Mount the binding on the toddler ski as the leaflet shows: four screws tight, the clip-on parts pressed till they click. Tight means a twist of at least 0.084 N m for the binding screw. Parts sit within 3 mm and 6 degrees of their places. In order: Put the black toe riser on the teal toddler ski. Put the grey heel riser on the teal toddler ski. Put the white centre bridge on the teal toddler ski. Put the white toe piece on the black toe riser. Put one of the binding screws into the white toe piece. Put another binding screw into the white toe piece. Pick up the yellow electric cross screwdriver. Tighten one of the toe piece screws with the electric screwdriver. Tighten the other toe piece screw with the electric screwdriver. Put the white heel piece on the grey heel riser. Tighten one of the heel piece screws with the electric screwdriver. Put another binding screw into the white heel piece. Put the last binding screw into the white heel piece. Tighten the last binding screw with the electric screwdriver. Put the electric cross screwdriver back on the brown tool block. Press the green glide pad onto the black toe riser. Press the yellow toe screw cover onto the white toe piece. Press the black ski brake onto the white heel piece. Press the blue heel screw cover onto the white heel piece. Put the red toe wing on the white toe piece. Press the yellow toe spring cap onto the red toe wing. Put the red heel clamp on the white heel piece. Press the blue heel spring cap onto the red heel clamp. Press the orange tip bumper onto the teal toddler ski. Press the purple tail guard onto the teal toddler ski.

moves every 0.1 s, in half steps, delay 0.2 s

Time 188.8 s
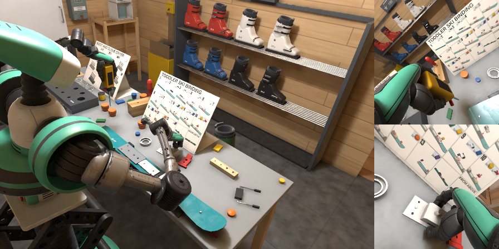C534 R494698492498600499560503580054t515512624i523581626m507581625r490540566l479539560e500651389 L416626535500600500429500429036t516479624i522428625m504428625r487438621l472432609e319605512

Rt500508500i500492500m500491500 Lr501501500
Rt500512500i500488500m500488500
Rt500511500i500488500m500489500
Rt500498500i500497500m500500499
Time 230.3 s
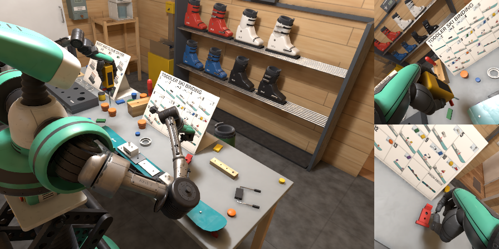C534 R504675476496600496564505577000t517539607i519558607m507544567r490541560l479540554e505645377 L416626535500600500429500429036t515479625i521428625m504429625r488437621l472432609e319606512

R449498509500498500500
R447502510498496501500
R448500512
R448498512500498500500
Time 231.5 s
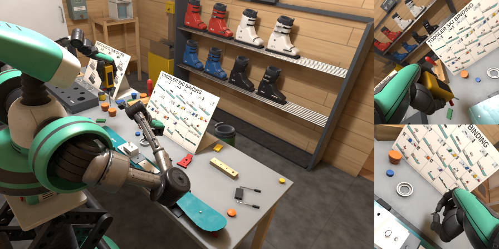C534 R471675483496600496560506580000t517539607i519558607m507544567r490541560l479540554e498651394 L416626535500600500429500429036t515479625i521428625m504429625r488437621l472432609e319605512

R447498510
R447500510500498500500
R450500511500498500500
R450502511500496500500
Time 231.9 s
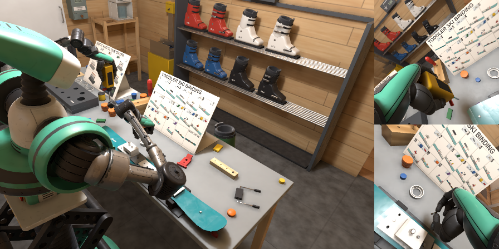C534 R460675485497600496558505581000t517539607i519558607m507544567r490541560l479540554e495652401 L416626535500600500429500429036t515479625i521428625m504429625r488437621l472432609e319605512

R452510509
R455520507
R467530507
R477536505500498500500
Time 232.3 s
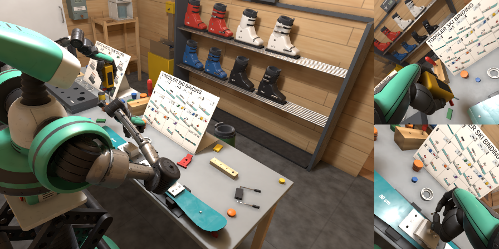C534 R450676488497600496557505582000t517539607i519558607m507544567r490541560l479540554e490654407 L416626535500600500429500429036t515479625i521428625m504429625r488437621l472432609e319605512

R489534502
R497526499
hold
R499504498
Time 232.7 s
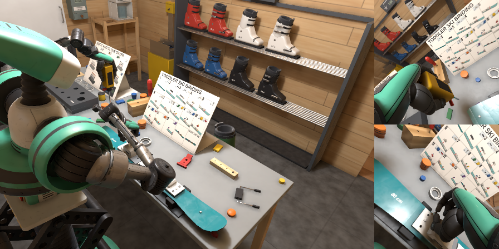C534 R444683489497600495556506583000t517539607i519558607m507544567r490541560l479540554e487657408 L416626535500600500429500429036t515479625i521428625m504429625r488437621l472432609e319605512

hold
hold
R500498500497500502500
R500500500492500503500
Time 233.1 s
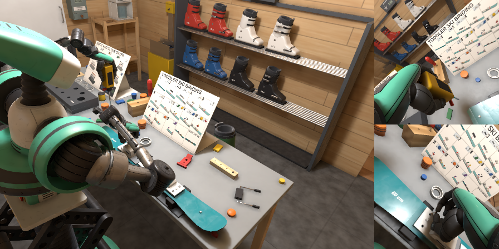C534 R444685489497600496556505583000t517539607i519558607m507544567r490541560l479540554e487657408 L416626535500600500429500429036t515479625i521428625m504429625r488437621l472432609e319605512

R501500502490500504500
R501500502490500504500
R498500501492500503500
R498502501492500503500
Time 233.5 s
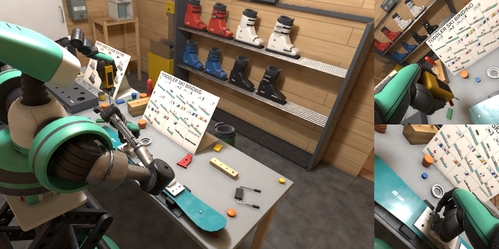C534 R444685489495599491556510582000t517539607i519558607m507544567r490541560l479540554e486657409 L416626535500600500429500429036t515479625i521428625m504429625r488437621l472432609e319605512

hold
hold
hold
hold
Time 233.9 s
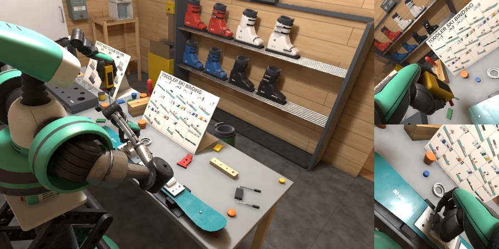C534 R444686489493599486556516582000t517539607i519558607m507544567r490541560l479540554e485657410 L416626535500600500429500429036t515479625i521428625m504429625r488437621l472432609e319605512

R502500499
hold
R502502499e504494502
R500502500
R500504500
R499504498
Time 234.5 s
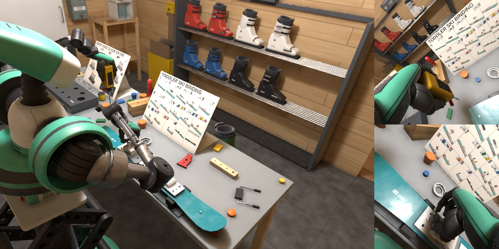C534 R445686489493599486556515582000t517539607i519558607m507544567r490541560l479540554e486656410 L416626535500600500429500429036t515479625i521428625m504429625r488437621l472432609e319605512

R499506498
R500506500
R500506500
R502504499
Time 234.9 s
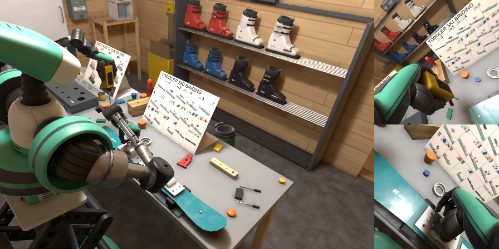C534 R444687489493599486556515582000t517539607i519558607m507544567r490541560l479540554e486656410 L416626535500600500429500429036t515479625i521428625m504429625r488437621l472432609e319605512

R502504499
R500504500
R499506498
R499504498
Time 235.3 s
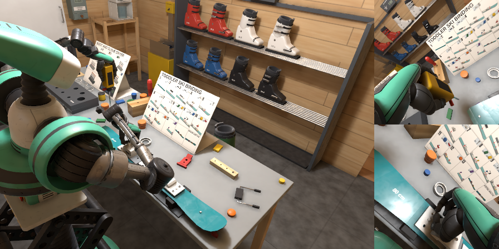C534 R445688489493599486556515582000t517539607i519558607m507544567r490541560l479540554e486657410 L416626535500600500429500429036t515479625i521428625m504429625r488437621l472432609e319605512

R500504500
R500504500
R500506500
R500506500
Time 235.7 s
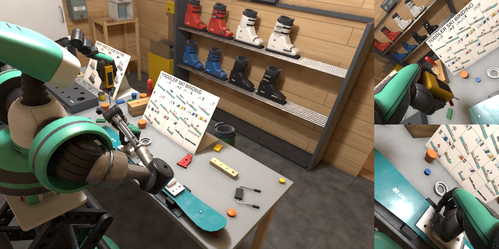C534 R444689489493599486556516582000t517539607i519557607m507544567r490541560l479540554e486657409 L416626535500600500429500429036t515479625i521428625m504429625r488437621l472432609e319605512

R500500500
hold
hold
Rt501502499i500499500m500500501r500500501l500500501
hold
